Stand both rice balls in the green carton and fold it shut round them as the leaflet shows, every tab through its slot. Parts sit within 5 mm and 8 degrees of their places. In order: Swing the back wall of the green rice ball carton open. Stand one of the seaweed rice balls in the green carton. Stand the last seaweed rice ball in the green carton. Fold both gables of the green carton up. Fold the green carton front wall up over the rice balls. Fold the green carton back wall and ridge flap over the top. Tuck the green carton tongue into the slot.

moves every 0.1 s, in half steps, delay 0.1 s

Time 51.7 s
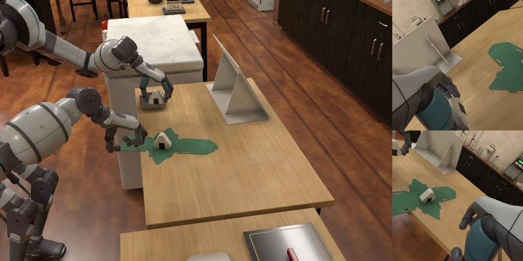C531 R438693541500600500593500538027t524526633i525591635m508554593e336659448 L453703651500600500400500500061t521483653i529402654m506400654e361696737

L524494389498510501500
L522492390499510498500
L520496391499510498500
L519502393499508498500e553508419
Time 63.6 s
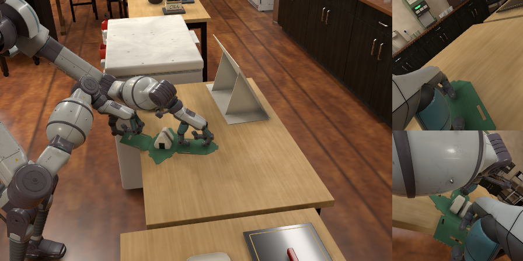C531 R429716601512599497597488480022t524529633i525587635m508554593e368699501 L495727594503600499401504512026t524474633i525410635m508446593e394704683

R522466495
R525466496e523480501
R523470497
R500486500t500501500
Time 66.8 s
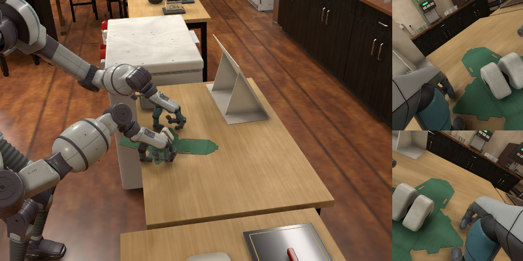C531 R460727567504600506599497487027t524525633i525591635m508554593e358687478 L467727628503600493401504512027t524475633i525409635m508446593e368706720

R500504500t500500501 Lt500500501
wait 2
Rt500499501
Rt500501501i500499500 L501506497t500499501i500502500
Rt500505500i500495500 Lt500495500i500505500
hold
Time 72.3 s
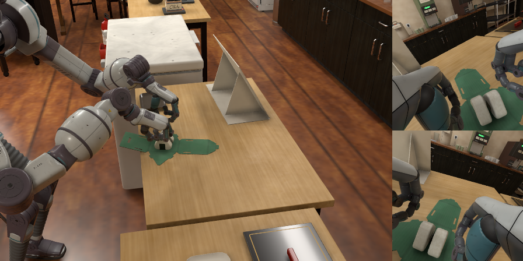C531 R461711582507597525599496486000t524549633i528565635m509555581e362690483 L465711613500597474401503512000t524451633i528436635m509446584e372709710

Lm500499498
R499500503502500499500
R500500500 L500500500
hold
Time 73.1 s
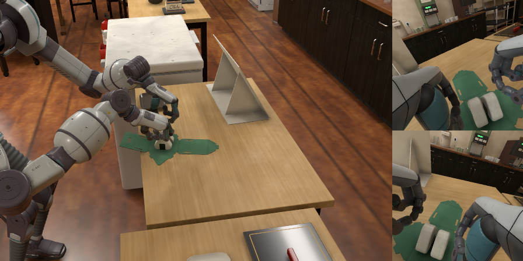C531 R461711581508596528599496486000t524547633i528567635m509555582e361690482 L465711613500596471401503512000t524453633i528433635m509445582e371710711

R498514456t500482502i498519500m500501506e475488470 L502514539t500518500i498482499
R498520456498500501500t500488502i499512499m500499506e477490473 L504518538504498500500t500510500i498488499m500500505
R499524462494498501500t500495500 L503520532511498499500i499494500
R500526470486498503500t500498499 L503526523517496498500t500502500
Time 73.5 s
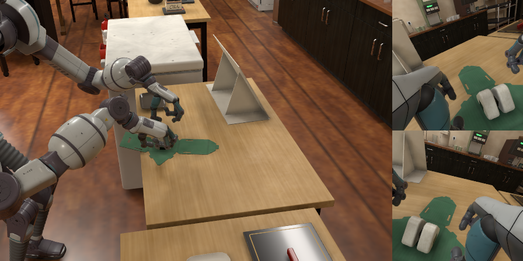C531 R461715573507596526599496486025t524526635i525590635m509554591e356688477 L466714621500596473401503512025t524473634i525411635m509446592e368708717

R501528477479498504500m500500501 L503530519521496498500
R500528482479496502500 L503530514521496498500
R499526485479496502500 L502526512519498497500
R500520487485498501500 L499518507512498498500
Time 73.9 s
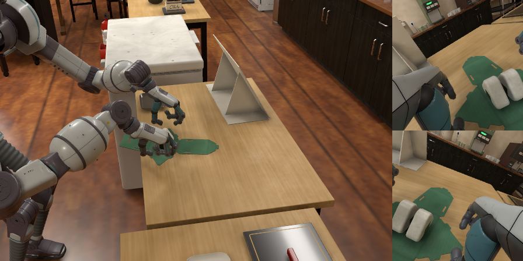C531 R461721567505599511599496490027t524526633i525591635m509554593e357687476 L466721625502599488401503510027t524475633i525410635m509445593e368707717

R500512491489498501500 L498512505509498500500
hold
R500500500 L500502500502500499500
L500500500
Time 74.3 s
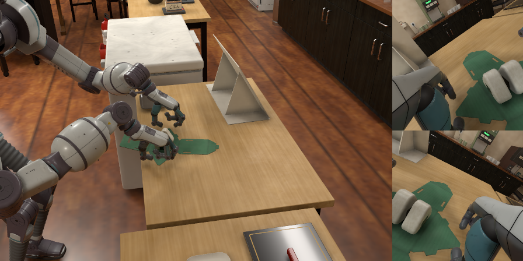C531 R461723565505600507599496491027t524526633i525591635m509554593e358687476 L466723626503600492400503509027t524475633i525410635m509445593e368707717

hold
R500502500 L500502500
R500512500 L502512499
R498522501 L502522499
R498524501 L502524499
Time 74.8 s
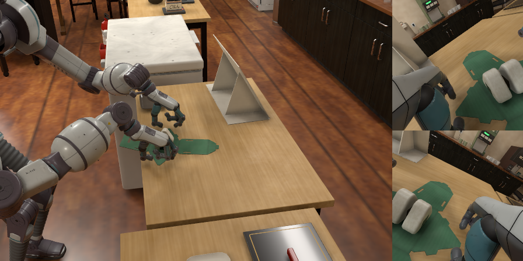C531 R461724566505600507599496491027t524526633i525591635m509554593e357687476 L466724626503600492400503509027t524475633i525410635m509445593e368708717

R499516498 L502518499
R499508498 L502510499
hold
hold
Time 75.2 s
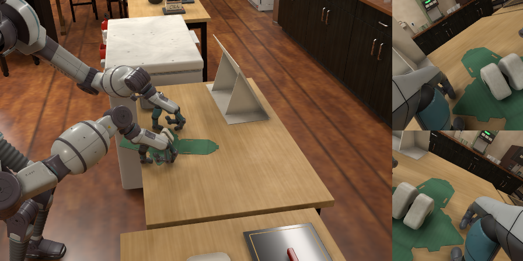C531 R460727566504600507599496491026t524526633i525591635m509554593e356688477 L467727626503600492400503509027t524475633i525410635m509445593e367709717

hold
hold
R504502500490500503500e519490506 L500502500511500499500
R507502501485500506500 L500500500518500500500
R507502501488500504500t499498501 L502502499513500500500
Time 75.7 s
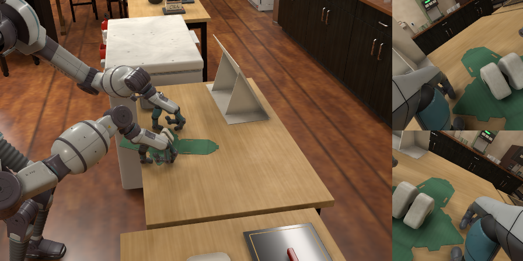C531 R461727565503600502600497491027t524526633i525591635m509554593e360687478 L466727626503600497400503509027t524475633i525410635m509445593e369708715

hold
R500504500 Li500499500
hold
Lt501500500i500499500
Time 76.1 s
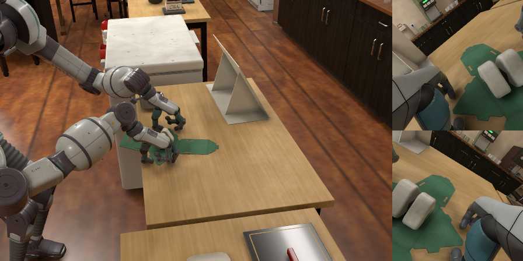C531 R461727566502600499600498491027t524525633i525591635m509554593e361687479 L467727626503600501400503509027t524474633i525409635m509445593e370708715

Rt500500501
Rt500500501i499500501
Rt501500500
hold
Li500499501
Rt500502500i500498500 Lt500498500i500501500
Rt500505500i501495500 Lt499495500i500505500
hold
Rt500504500i501495500 Lt500496500i501505500
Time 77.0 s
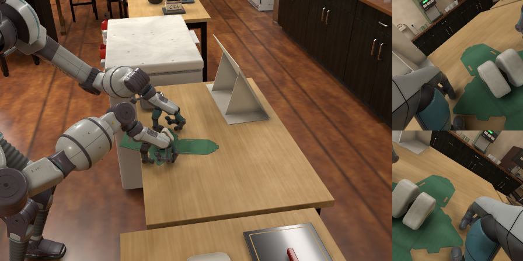C531 R461727565502600499600498491022t524529633i525587635m509554593e361687479 L467727626503600501400503509021t524471633i525413635m509445593e370708715

Rt500503500i501495500 Li500504500
Li500504500
Rt500502500i500496500 Lt500498500i500504500
Rt500503500i500496501 Lt500497500i500504500
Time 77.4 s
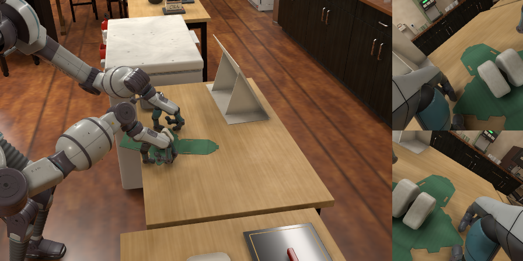C531 R461727565502600499600498491016t524531633i526582635m509554593e361687479 L466727626503600501400503509016t524468633i526418635m509445593e370708715

Rt500501500i500496501 Lt500496500i500504500
Rt500498500i501496500 Li500504500
Rt499500500i499500500 Lt500497500i500504500
Rt500503499i500499499m500500498 L500502500t500502500i500504501
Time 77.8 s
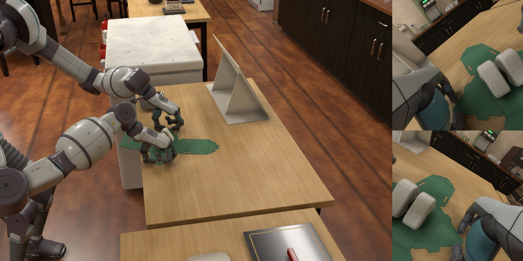C531 R461727565502600499600498491014t524531633i526578635m509554593e361687479 L467727626503600501400503509011t524465633i526422635m509445593e370708715

Rt500504499i500498499m500499496 Lt500500499i500501500
Lt500497499i500502499m500500496
R500502500m500500496 Lt500495499i500502499
Rm500500496 Lm500500496
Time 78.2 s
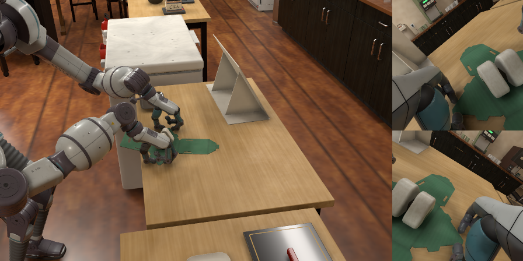C531 R461727565502600499600498491012t524534633i526579635m509553589e361687479 L466727626503600501400503509011t524465633i526423635m509445590e370708715

Rt500502499i500496499m500500496 Lt501497499m500500496
Rm500500496 Lt501497499i501503499m500500496
Lt501497499i501503499m500500496
Rt501502500m500501497
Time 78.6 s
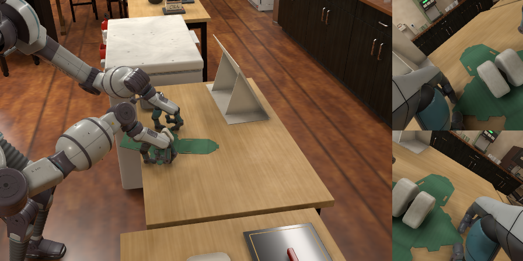C531 R461727565502600499600498491010t524535633i526578634m509554584e360687479 L466727627503600501400503509009t524464633i527424635m509445585e370708715

Rt501503499i501496499 Lm500500497
Rt501505498i501494498m500501498 Lm500500499
Rm500501498 L500502496t500496499i500504499
Rt501505498i501493498m500501498 Lm500500501
R499502503m500501498 Lm500500502
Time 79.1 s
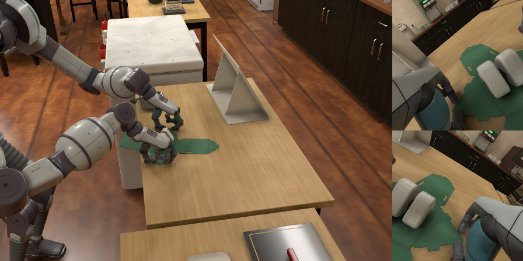C531 R461727565502600499600498491011t524536633i526578635m509555580e360687479 L466727626503600501400503509008t524463633i526424635m509445583e370708715

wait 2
Rt501503499i501496499
R501504502m500499503
L500504496
Rm500499504
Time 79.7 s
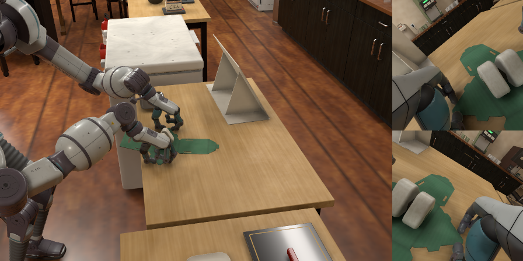C531 R461727565502600499600498491011t524536633i526577635m509555581e360687479 L467727626503600501400503509008t523463633i526424635m509445584e370708715

hold
hold
R500504504496500500500
R501504506494500497500
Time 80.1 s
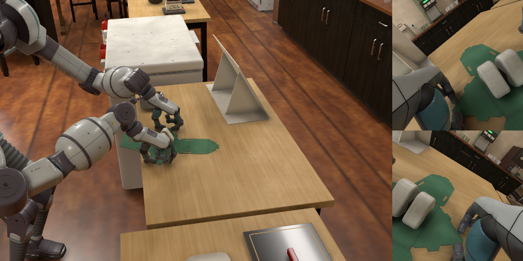C531 R461727565502600498600498491010t524536633i526578635m509555584e361687479 L467727626503600501400503509008t523463633i526424635m509445584e370708715

hold
R501504506497498499500
hold
hold
